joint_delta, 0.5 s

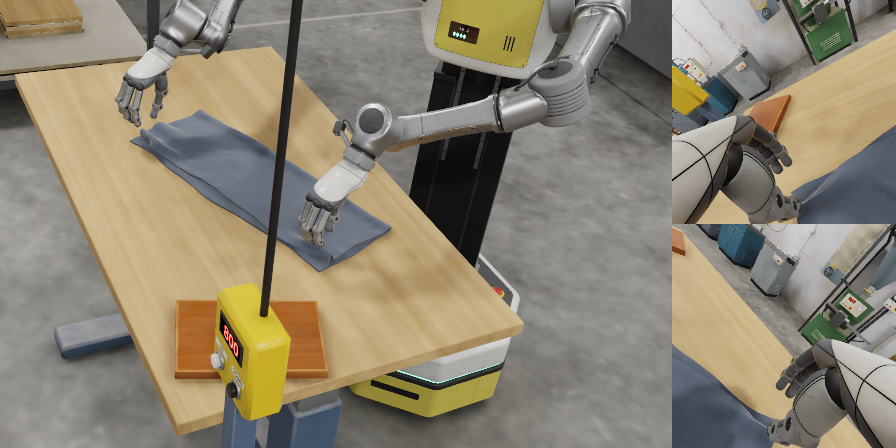R joints -26 73 8 111 41 -47 48, 456 -668 78, 7 -3 -100, 92 -39 7, 36, tips 14 25 135, 25 78 136, 6 77 135, -11 78 131. L joints 86 14 -99 82 45 -52 87, 676 -180 79, 3 0 -100, -92 40 -3, 36, tips 14 -25 134, 25 -77 135, 7 -77 135, -11 -77 132. Torso joints 728. Camera 2057 150 1143, -79 -17 -59, -30 95 13

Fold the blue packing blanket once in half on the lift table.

R509462461486466511496491t500504499i500495499m500497499r500498500 L465484479482467513521491t500496500i500504500m500503500r500503500
